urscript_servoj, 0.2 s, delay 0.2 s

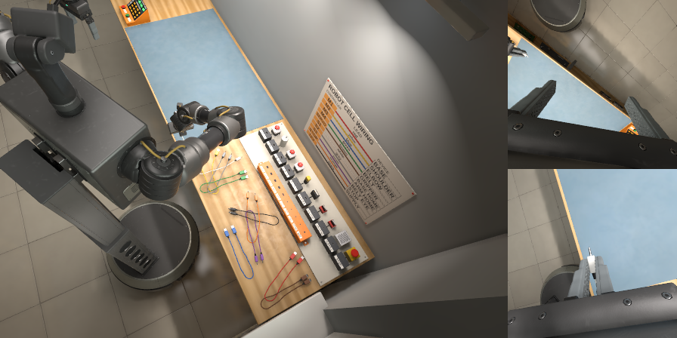R joints 67 0 -118 87 -35 -31 -72, 434 78 99, 22 36 -91, 85 -53 -1, 11. L joints -15 128 20 129 -67 29 146, 368 436 512, 0 0 -100, 0 100 0, 110. Torso joints 925. Base. Camera -103 -584 1360, 42 18 -89, 59 -80 11
servoj([1.1760, 0.0060, -2.0649, 1.5220, -0.6098, -0.5382, -1.2647]) # right
rq_move(230) # right
servoj([-0.2581, 2.2278, 0.3567, 2.2436, -1.1657, 0.4989, 2.5553]) # left
rq_move(0) # left
set_torso([0.925])
set_base([0.000, 0.000, 0.0000])

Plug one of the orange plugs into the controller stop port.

servoj([1.0442, -0.0953, -2.1393, 1.1975, -0.4432, -0.4106, -1.4508]) # right
rq_move(255) # right
servoj([-0.2596, 2.2276, 0.3571, 2.2445, -1.1645, 0.4981, 2.5567]) # left
set_base([0.000, 0.000, -0.0003])
